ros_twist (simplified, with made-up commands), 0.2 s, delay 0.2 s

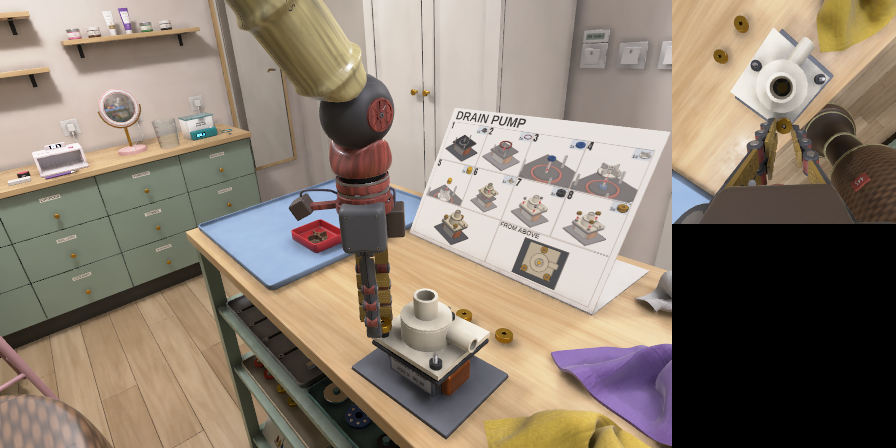R 526 -18 98, 0 0 -100, -74 -67 0, 22. Camera 209 -385 466, 54 73 -42, 77 -63 -11

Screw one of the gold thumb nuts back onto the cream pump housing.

twist: {linear: {x: 0.007, y: 0.001, z: 0.001}, angular: {x: 0.02, y: 0.00, z: -0.78}}
gripper: {position: 0.032}
